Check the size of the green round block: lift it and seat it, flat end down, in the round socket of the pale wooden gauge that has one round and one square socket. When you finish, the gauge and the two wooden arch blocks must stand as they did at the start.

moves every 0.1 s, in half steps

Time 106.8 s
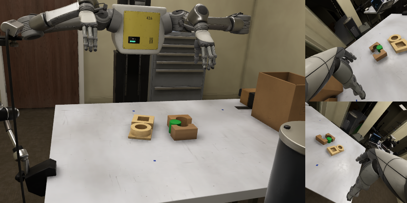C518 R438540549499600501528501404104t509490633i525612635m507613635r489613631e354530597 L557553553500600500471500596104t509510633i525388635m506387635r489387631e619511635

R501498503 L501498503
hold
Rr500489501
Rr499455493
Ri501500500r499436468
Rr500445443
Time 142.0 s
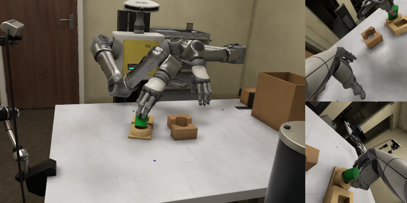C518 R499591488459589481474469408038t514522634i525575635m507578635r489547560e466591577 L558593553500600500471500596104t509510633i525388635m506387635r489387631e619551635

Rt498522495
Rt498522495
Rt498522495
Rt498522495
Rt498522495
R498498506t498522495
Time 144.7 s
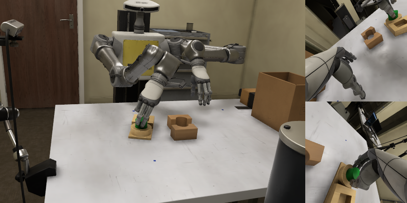C518 R498597486467594509473499404038t514523634i526575635m508578636r489547560e469577573 L558593553500600500471500596104t509510633i525388635m506387635r489387631e619551635

R497510501501500498500t497521495
Rt498522495
Rt498522495
Rt498522495
Rt498522495
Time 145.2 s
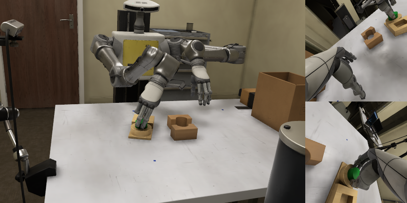C518 R498598486467594509473500404038t514522634i526575635m508578636r489547560e469578573 L558593553500600500471500596104t509510633i525388635m506387635r489387631e619551636

Rt498515497i499493498m500493498
Rt499504499i500498499m500498499
Rt500499500i500501500m500501500
R496498501
R496496501i500501500m500501500
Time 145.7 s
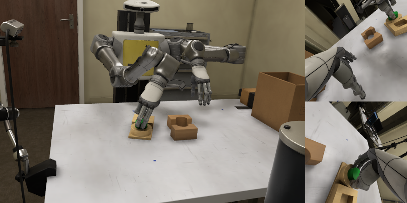C518 R498598486467594509473500404041t514520634i526576635m508579635r489547560e469578573 L558593553500600500471500596104t509510633i525388635m506387635r489387631e619551635

R497494501t500500499i500502500m500501500
R497490501t500498500i500504500m500504500
R497476501t499494500i500508500m500506500r500498503
R497462503t499491500i500511500m499509500r500499505
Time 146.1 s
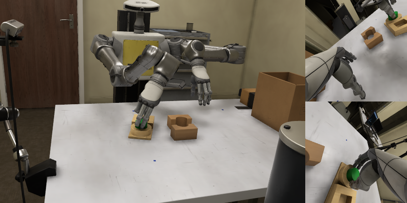C518 R498596486467594509473500404047t513518634i526580635m508583636r489546561e469576573 L558593553500600500471500596104t509510633i525388635m506387635r489387631e619551635

R497448503t498490500i499512500m499510500r500499506
R497440503i499509500m499509500r500499506
R496436505m500505500r500499505
R494438504r500498504
